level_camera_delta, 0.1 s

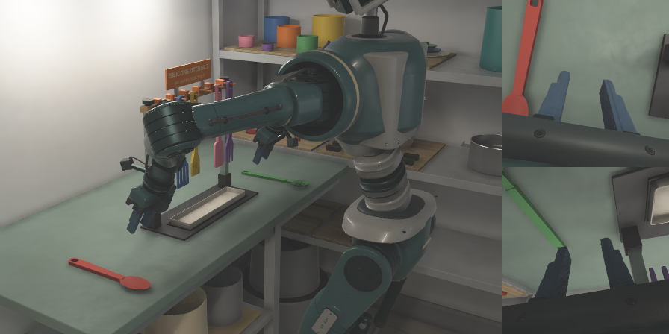R 33 586 1745, -31 88 35, -59 11 -80, 36. L -265 600 1283, -41 88 23, 53 3 85, 36. Base. Camera 694, 0 33 94, 100 0 0

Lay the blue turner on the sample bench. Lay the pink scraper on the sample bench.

R480474471513500516500 L521477536511501517500 B500500500
